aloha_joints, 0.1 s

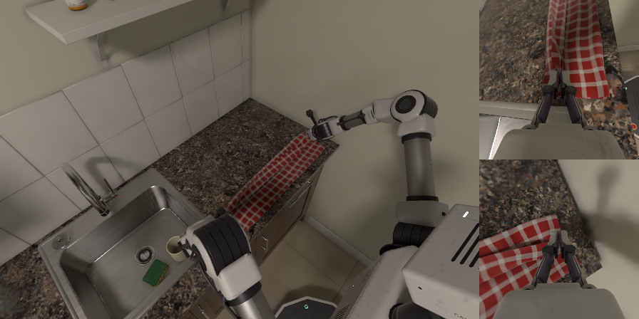R joints 138 46 98 -121 -33 84, 607 -610 979, 50 -44 -75, -39 -88 26, 3. L joints 124 -14 98 99 -55 11, 600 -16 970, 20 -80 -57, -96 -3 -29, 4. Torso joints 675. Camera 232 249 1835, 46 -45 -76, -72 -69 -3
[2.162, -0.249, 1.716, 1.737, -0.966, 0.192, 0.04, 2.414, 0.810, 1.708, -2.119, -0.575, 1.465, 0.03, 0.675]

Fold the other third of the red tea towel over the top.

[2.150, -0.253, 1.721, 1.728, -0.965, 0.211, 0.07, 2.417, 0.843, 1.750, -2.201, -0.613, 1.527, 0.05, 0.675]
